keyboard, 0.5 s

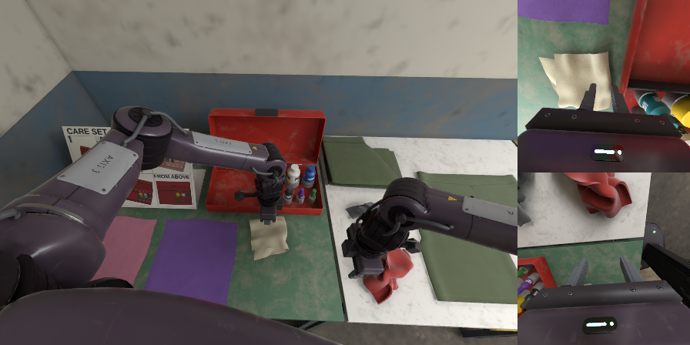R 245 626 188, 0 100 0, -4 0 -100, 60. L 28 709 362, 0 100 0, 3 0 100, 28. Base. Head 17 52. Camera 758, 0 79 62, 100 0 0

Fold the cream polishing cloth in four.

L> a8 r45 s10 z12
